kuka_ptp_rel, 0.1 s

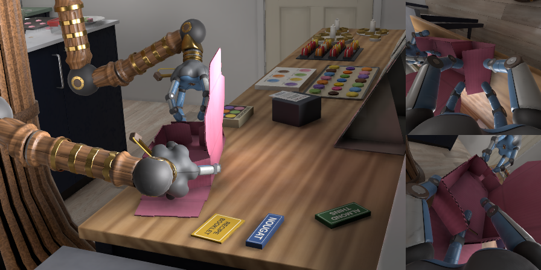R joints 44 33 -57 61 97 -97 -11, 634 -131 840, -23 91 -33, 97 25 0, 171, tips 0 -101 180, 32 6 190, 0 90 182, -20 1 187. L joints 55 -2 -47 119 37 -106 -26, 552 135 877, 20 -57 -80, -80 37 -47, 70, tips 0 45 179, 45 0 178, 0 -45 178, -44 0 179. Torso joints 417. Base. Camera 1238 -1339 1411, -38 86 -34, 92 39 -5

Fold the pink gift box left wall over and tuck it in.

R: GRIP(156.2)
L: PTP_REL {A1 -0.04, A2 -0.08, A3 0.00, A4 -0.12, A5 -0.09, A6 0.14, A7 -0.09}
L: GRIP(70.6)
